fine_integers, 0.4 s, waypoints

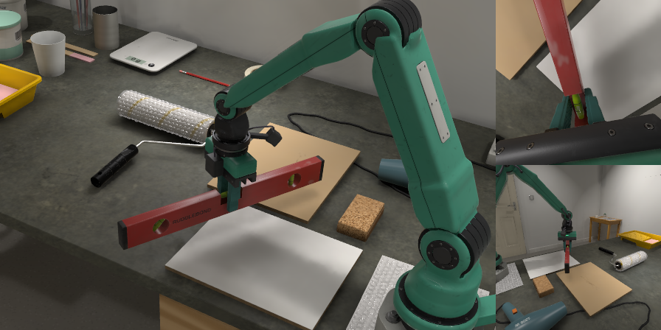R 349 254 78, 0 0 -100, -96 -27 0, 22. Camera -661 573 891, 78 -27 -57, -29 -95 5
34881,25422,7812,-25020,18957,-12,2188

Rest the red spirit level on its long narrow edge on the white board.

26076,21369,6920,-21702,22725,21,0
